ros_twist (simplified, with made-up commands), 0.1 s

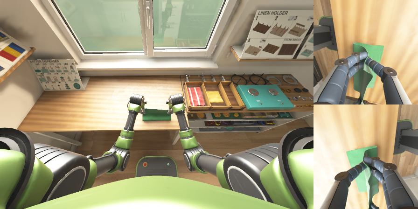R 517 -110 865, -14 8 -99, -99 3 14, 0, tips 0 -3 146, 12 4 147, -12 5 147. L 518 110 865, -14 -8 -99, 99 2 -14, 0, tips 0 3 146, 12 -5 147, -12 -4 146. Base. Head 0 58. Camera 102 0 1646, 53 0 -85, 0 -100 0

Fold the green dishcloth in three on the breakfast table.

right_twist: {linear: {x: 0.062, y: -0.003, z: -0.036}, angular: {x: 0.01, y: 0.27, z: -0.01}}
right_gripper: {position: 0.000}
right_thumb: {thumb_x: 0.000, thumb_y: 0.000, thumb_z: 0.000}
right_index: {index_x: 0.000, index_y: 0.000, index_z: 0.000}
right_middle: {middle_x: 0.000, middle_y: 0.000, middle_z: 0.000}
left_twist: {linear: {x: 0.066, y: -0.005, z: -0.035}, angular: {x: 0.01, y: 0.26, z: 0.00}}
left_gripper: {position: 0.000}
left_thumb: {thumb_x: 0.000, thumb_y: 0.000, thumb_z: 0.000}
left_index: {index_x: 0.000, index_y: 0.000, index_z: 0.000}
left_middle: {middle_x: 0.000, middle_y: 0.000, middle_z: 0.000}
cmd_vel: {linear: {x: 0.000, y: 0.000}, angular: {z: 0.00}}
head: {pan: 0.00, tilt: 0.00}
